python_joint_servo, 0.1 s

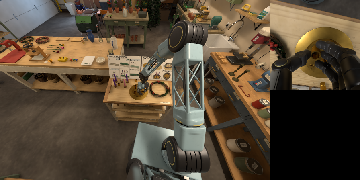R joints -13 48 17 112 -32 25 -54, 593 272 85, 0 0 -100, -32 95 0, 23, tips 0 -22 175, 30 10 175, 0 24 179, -30 11 175. Torso joints 705. Camera 9 220 965, 55 13 -83, 23 -97 0
arm.servo_j([-0.226, 0.843, 0.304, 1.958, -0.563, 0.428, -0.943])
arm.gripper.move(0.023)
arm.move_thumb(0.000, -0.022, 0.175)
arm.move_index(0.030, 0.010, 0.175)
arm.move_middle(0.000, 0.024, 0.179)
arm.move_ring(-0.030, 0.011, 0.175)
torso.move(0.705)

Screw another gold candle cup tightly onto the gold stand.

arm.servo_j([-0.309, 0.827, 0.202, 1.960, -0.383, 0.394, -0.604])
arm.gripper.move(0.008)
arm.move_thumb(0.000, -0.012, 0.171)
arm.move_index(0.030, 0.011, 0.176)
arm.move_middle(0.000, 0.011, 0.175)
arm.move_ring(-0.030, 0.011, 0.176)
